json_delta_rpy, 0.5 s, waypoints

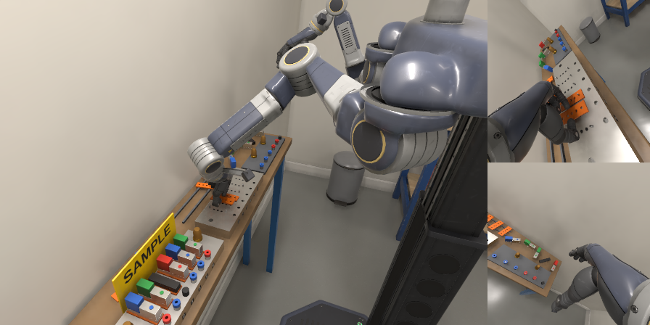R 375 -434 324, 0 0 -100, 100 0 0, 96, tips 15 -12 123, 21 106 124, 4 106 125, -13 107 122, -28 104 102. L 460 39 28, 11 3 -99, -8 100 2, 14, tips 17 -22 106, 18 -57 108, 6 -44 64, -10 -42 58, -22 -41 52. Base. Camera 156 661 581, 30 -80 -52, -93 -36 2

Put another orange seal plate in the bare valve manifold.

{"right": {"position": {"x": -0.4, "y": -0.4, "z": 0.0}}, "left": {"position": {"x": 0.1, "y": -0.3, "z": -7.0}, "rotation": {"roll": 0.0, "pitch": 0.1, "yaw": -0.4}, "grip": 0.12, "thumb": {"thumb_x": -1.0, "thumb_y": 0.0, "thumb_z": 0.0}, "index": {"index_x": 0.2, "index_y": 3.7, "index_z": -1.6}, "middle": {"middle_x": 0.0, "middle_y": 0.0, "middle_z": 1.5}, "ring": {"ring_x": -0.2, "ring_y": -0.2, "ring_z": -0.1}, "little": {"little_x": 0.7, "little_y": 0.8, "little_z": 0.5}}, "base": {"forward": 0.2, "left": -0.2, "turn_left": 0.0}}
